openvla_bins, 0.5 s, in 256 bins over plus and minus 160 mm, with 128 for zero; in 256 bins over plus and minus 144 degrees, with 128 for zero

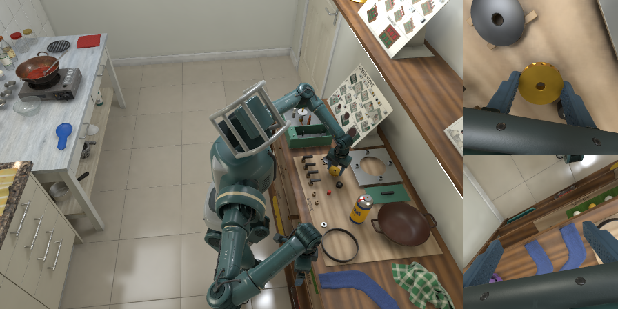R 225 373 1122, 1 66 75, 16 -74 65, 110. L 529 80 1706, 2 66 75, 77 47 -43, 56. Base. Camera 1390, -1 -66 -75

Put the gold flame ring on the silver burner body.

128 128 128 128 128 128 255 128 128 127 128 128 128 106 128 128 128
